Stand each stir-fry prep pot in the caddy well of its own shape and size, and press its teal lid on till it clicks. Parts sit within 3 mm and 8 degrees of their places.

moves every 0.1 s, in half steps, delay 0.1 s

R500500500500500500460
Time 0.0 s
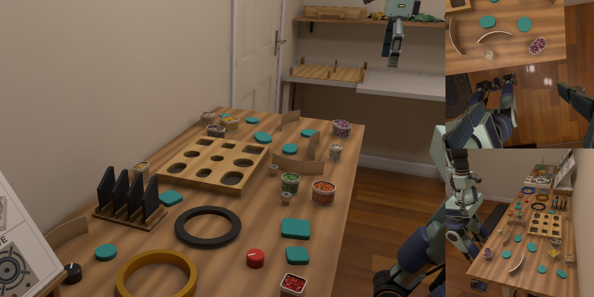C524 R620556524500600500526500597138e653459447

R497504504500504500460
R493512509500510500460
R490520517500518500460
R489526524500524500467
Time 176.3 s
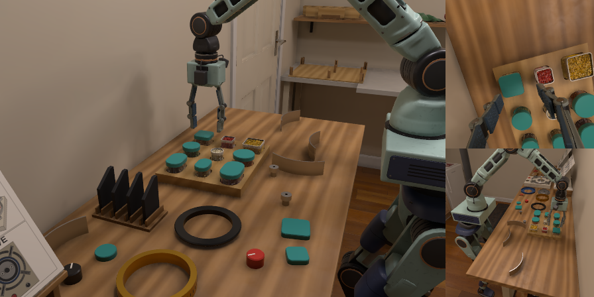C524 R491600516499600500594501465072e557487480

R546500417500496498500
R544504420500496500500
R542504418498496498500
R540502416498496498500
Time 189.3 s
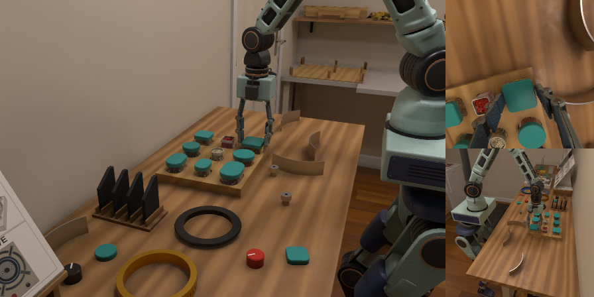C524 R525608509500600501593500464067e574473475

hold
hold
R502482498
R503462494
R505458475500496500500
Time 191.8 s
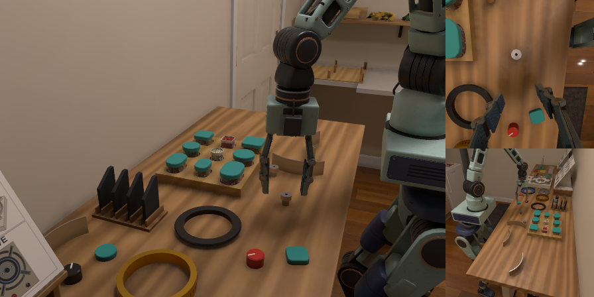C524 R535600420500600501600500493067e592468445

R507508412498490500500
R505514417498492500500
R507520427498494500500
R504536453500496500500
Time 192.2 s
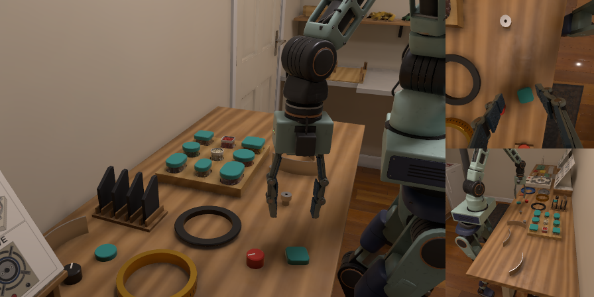C524 R536602403500600500600500499067e590471439

R503548479
R501544496
R502534502
R500518502
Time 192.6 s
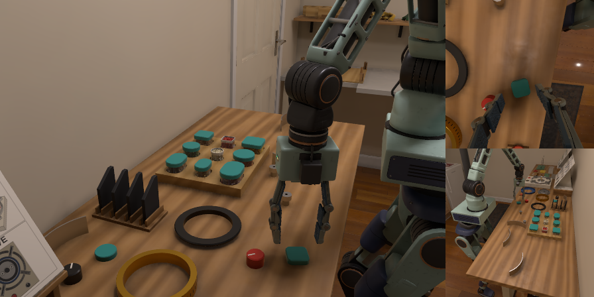C524 R537610397500600501600500500067e586476432

hold
hold
hold
R500504502500500500487
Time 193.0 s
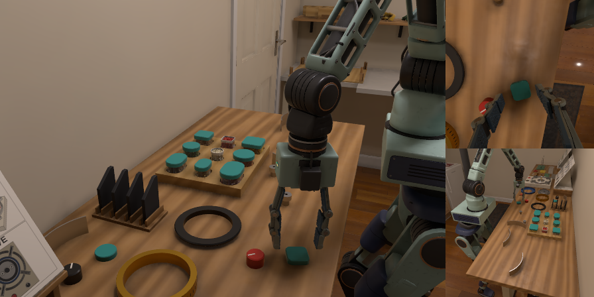C524 R537613397500600500600500500067e585477431

R502508502
R502512500
R500514500
R500516500
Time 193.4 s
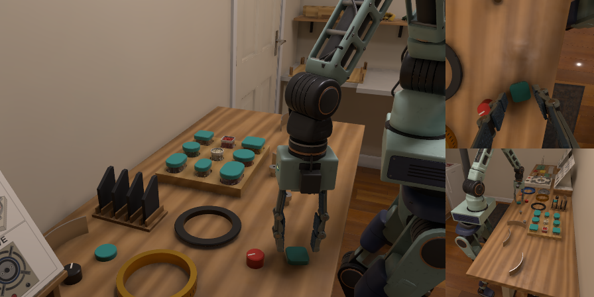C524 R537615397500600500600500500054e584478430

R500516500
R500514498
R500512498498500500500
R500508500
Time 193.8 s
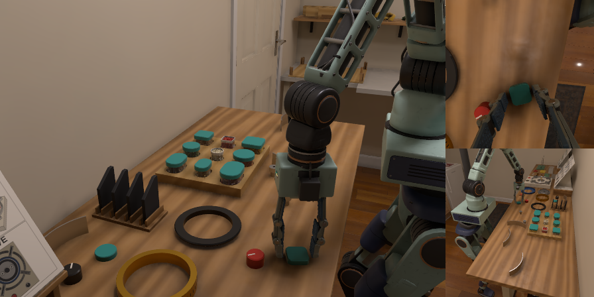C524 R537618397500600500600500500054e583479429

hold
R500502500
hold
hold
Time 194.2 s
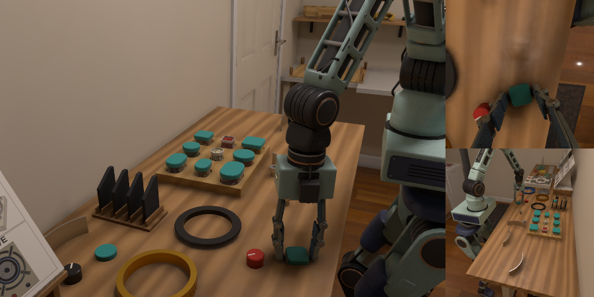C524 R537619397500600500600500500054e582480429

hold
R500500500500500500460
R500500500500500500460
R500500500500500500460
R500500500500500500460
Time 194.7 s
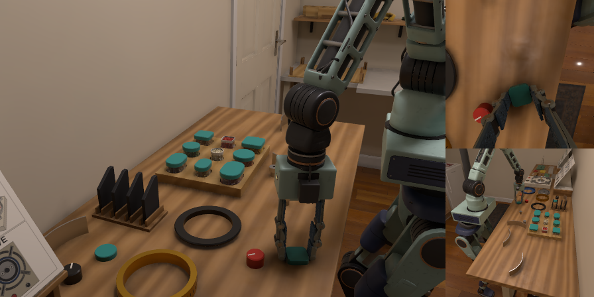C524 R537619397500600500600500500041e582480429

R500500500500500500490
R500500500500500500490
R500500500500500500490
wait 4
R502480500
R502456500
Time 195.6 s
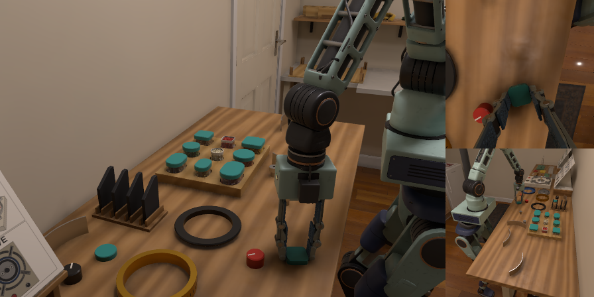C524 R537619397500600500600500500041e582480429

R504432501
R503420506
R495430525502502500500
R486450546502504500500
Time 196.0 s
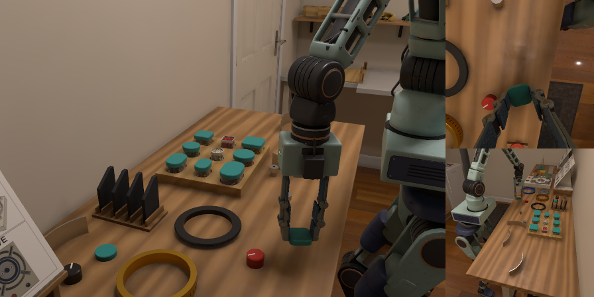C524 R538605398499600499600501500041e589473435

R478476567500506498500
R477494584500508498500
R475500590500508500500
R475500590502508500500
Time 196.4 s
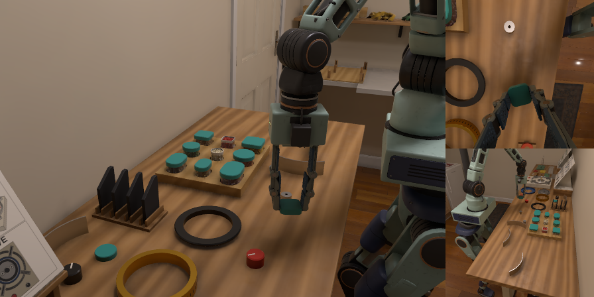C524 R533599414500600499600500495041e591468445

R475500588502508500500
R473500586502508500500
R475500590502508500500
R480500593502508500500
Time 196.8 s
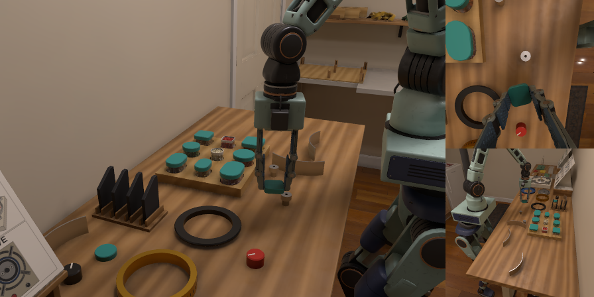C524 R528599431500600499599500490041e589468450

R481500589500508502500
R480498591500508502500
R476498592502508500500
R473498590502508500500
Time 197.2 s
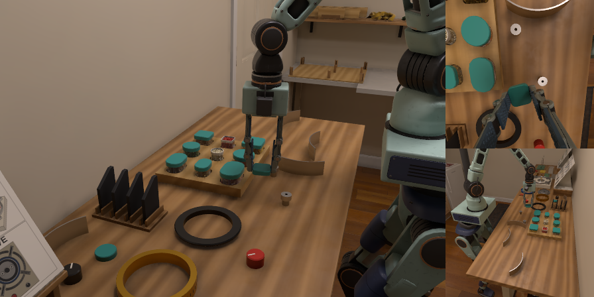C524 R523598454500600499599500483041e586467458

R473500590502508500500
R474500592500508500500
R473502590500508500500
R473500588502508502500
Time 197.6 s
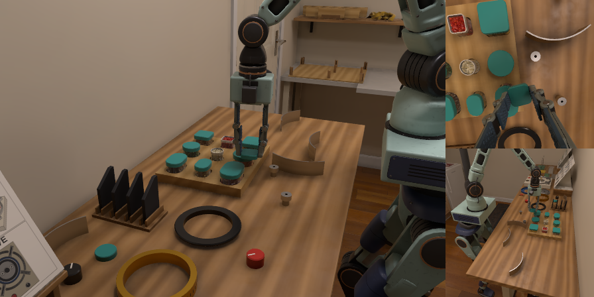C524 R518598471500600500598500478041e582469462

R476498594502508500500
R478496596500508500500
R478496592500508502500
R475494588502508502500
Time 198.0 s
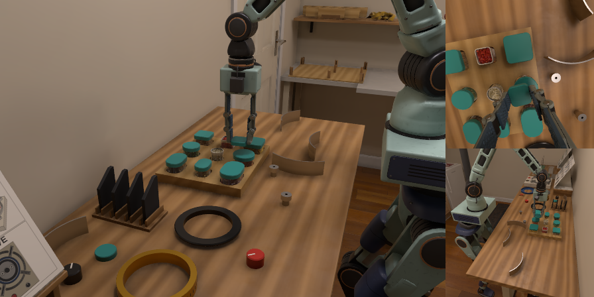C524 R513598491501600499596499472041e576471468

R473496588502508500500
R475504584500508500500
R482518563
R491530538502502502500
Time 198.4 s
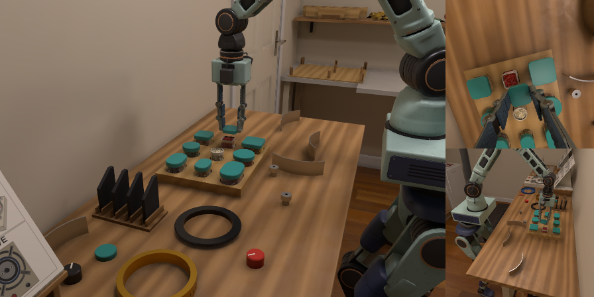C524 R507598513500600499594499466041e567477477

R498536514502502502500
R500534502
R502520500
hold
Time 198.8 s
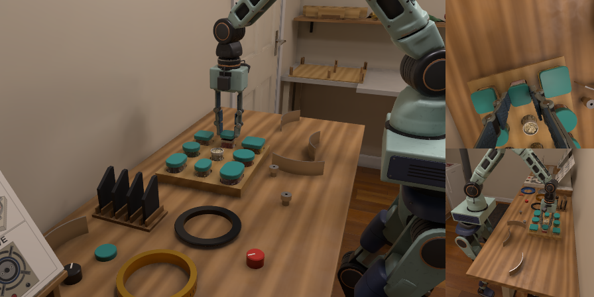C524 R506605516500600500594500465041e564480479

hold
hold
hold
R498502502
R498504502
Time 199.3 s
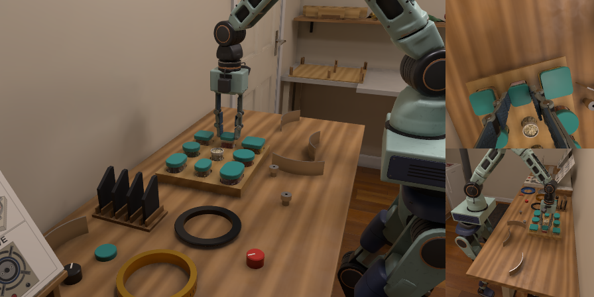C524 R506606516500600500594500465041e564480479

hold
R500504500
R500504500
R500506500
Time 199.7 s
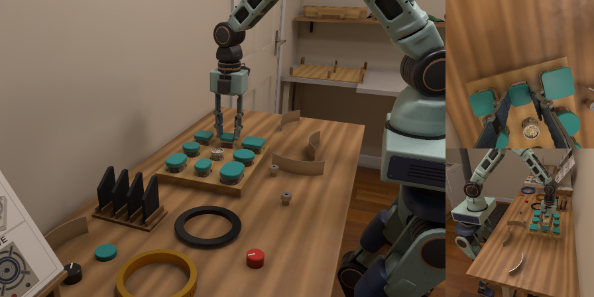C524 R506606516500600500594500465041e564481479

R500504500
R500504500
R498504500
R498506500
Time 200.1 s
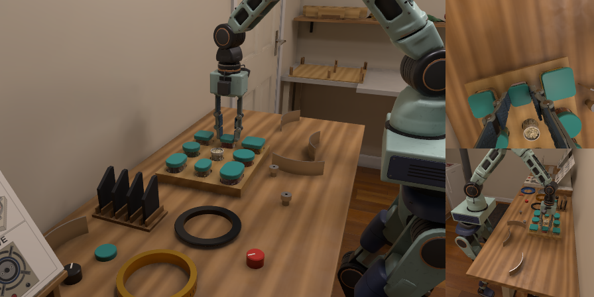C524 R506607516500600500594500465041e563481479

R500500500
hold
hold
hold
hold
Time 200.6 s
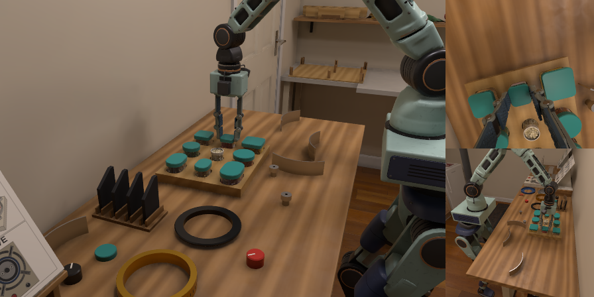C524 R506607516500600500594500465041e563481479

hold
R500502500
R500508500
R500514500
R500516500
R500516500
R500518500
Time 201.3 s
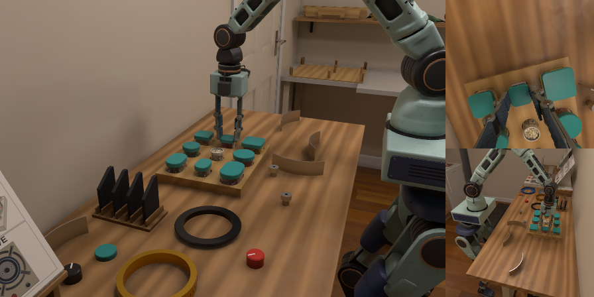C524 R506608516499600500594500465041e563481479

hold
R500520500
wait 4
R498500500
R500498502
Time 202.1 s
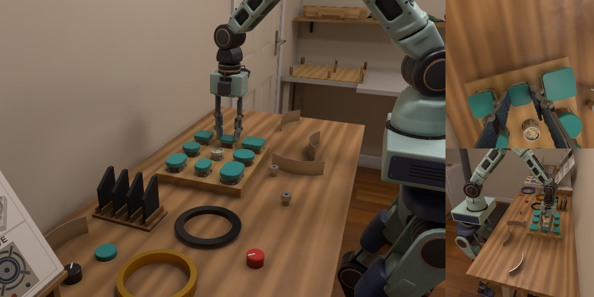C524 R506608516499600500594500465041e563481479

R500492502
R500486502
hold
hold
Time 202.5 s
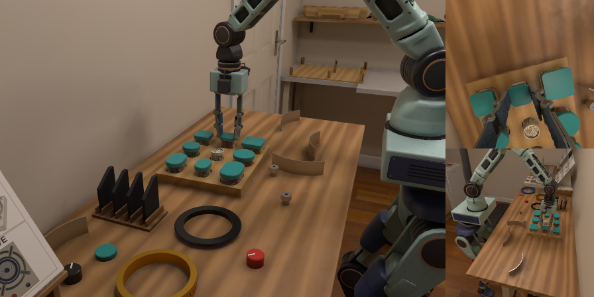C524 R506606516500600500594500465041e564481479

hold
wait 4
R500508500
R500514502
hold
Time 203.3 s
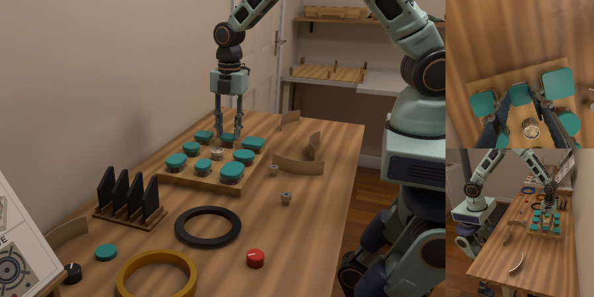C524 R506607516500600500594500465041e564481479

hold
R500502500
hold
R500502500502500500514
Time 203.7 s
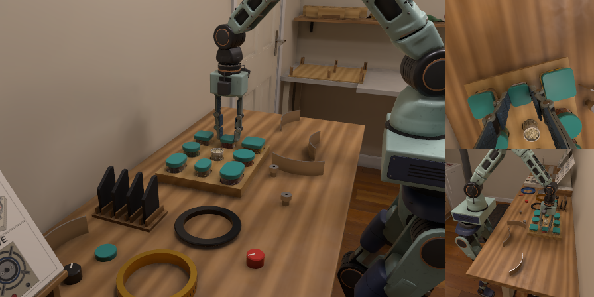C524 R506608516500600500594500465041e563481479

hold
R500500500500500500500
R500500500
hold
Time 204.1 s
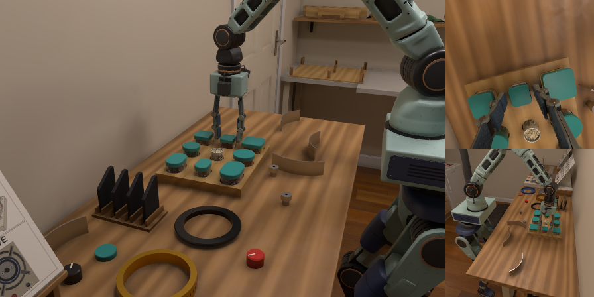C524 R506608516500600500594500465055e563481479

hold
R500484498
R499466496
R499446490500498500500
R495438480
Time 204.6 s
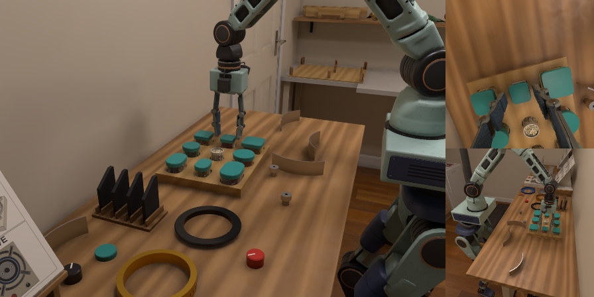C524 R506603516500600500594500465055e566478478

R488440473500498500500
R484452472
R485464478500496498500
R488474485
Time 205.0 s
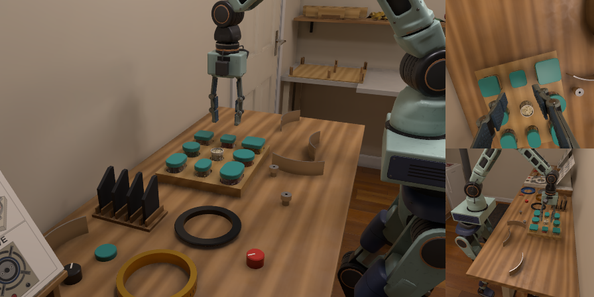C524 R504592511499600500594501466055e570475475

R495488493
R498496496
hold
R500500500
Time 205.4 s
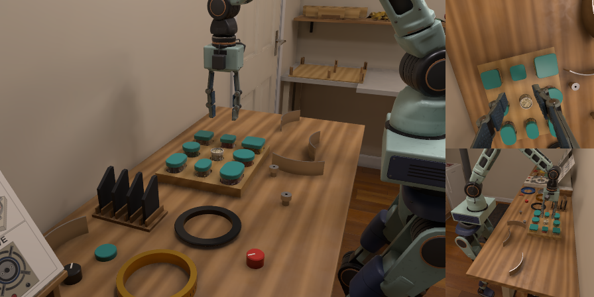C524 R502588509500600500595500468055e571475474

hold
B500503500
B500509500
B500515500
B500521500
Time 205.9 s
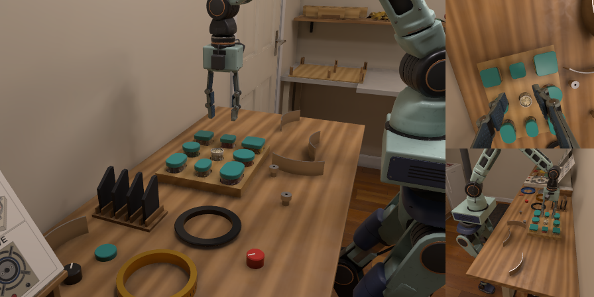C524 R501588505500600500595500468055e570475471

B500526499
B500530499
B500533500
B500535500
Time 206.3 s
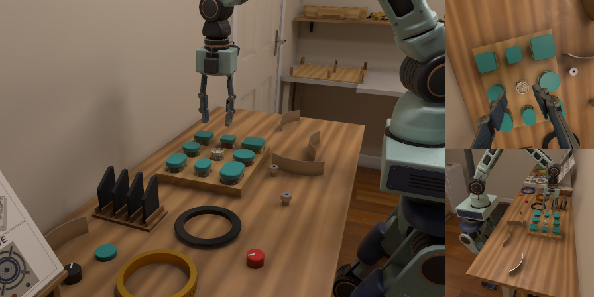C524 R496588494500600500595500468055e565475459

B500534499
B500533499
B500532499
B500529500
